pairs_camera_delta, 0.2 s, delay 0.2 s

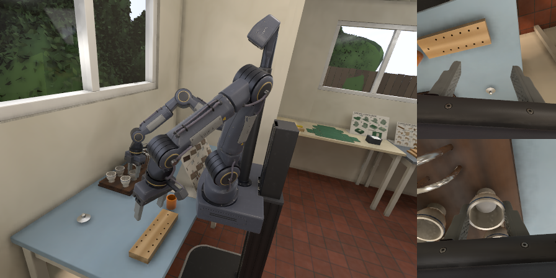R -414 192 1171, -19 95 25, 86 28 -42, 45. L -179 213 646, -31 81 50, -62 23 -75, 71. Base. Camera 721, 11 -92 -37

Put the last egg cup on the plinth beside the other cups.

R: position x=+0 y=+4 z=+2 grip=-5 | L: position x=+0 y=+0 z=+0 rotation rx=-0.1 ry=+0.0 rz=+0.0 | base forward=+0 left=+0 turn_left=+0.0
